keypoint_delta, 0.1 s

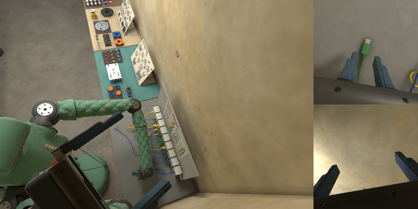R -1 253 48, 76 0 65, 60 36 -71, 110. L -4 1549 133, -34 94 3, 9 0 100, 31. Base. Camera 2463, 9 89 45, 100 -10 0

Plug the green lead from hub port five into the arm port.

R500500500500500500500500500 L499503500500500500500500500 B500500500
